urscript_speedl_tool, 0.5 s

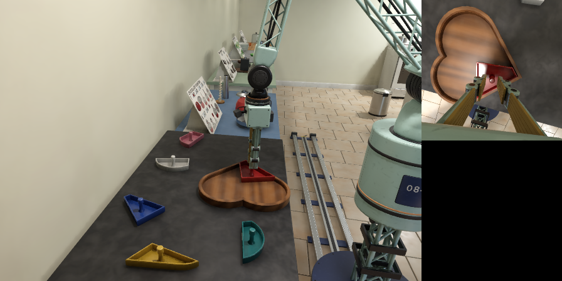R 175 560 1040, 0 100 0, 1 0 100, 36. Base. Camera 646, 1 42 91, 100 -1 0

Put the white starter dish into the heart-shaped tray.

speedl(in_tool([0.000, -0.001, -0.053, 0.00, 0.00, 0.00]), a=5)
rq_move(203)
set_base([0.000, 0.000, 0.000])
